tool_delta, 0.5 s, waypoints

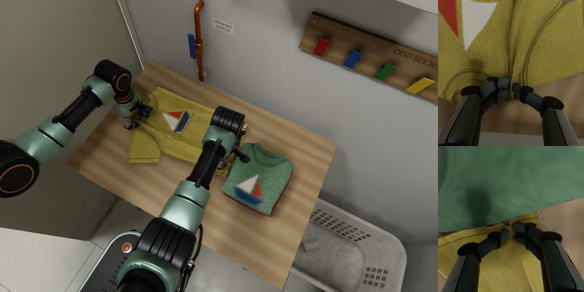R 31 791 303, 0 100 -1, -61 -1 -79, 7, tips 0 -12 144, 12 12 146, -12 13 145. L -259 791 439, 3 100 -1, -43 0 -90, 2, tips 0 9 142, 12 -9 145, -12 -10 144. Base. Camera 1608, 2 91 40, 100 -2 0

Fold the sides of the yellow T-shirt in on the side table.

R499494501500500500493t500526486i500479490m500480491 L500493501500500500498t500477487i500519491m500519491 B500500500
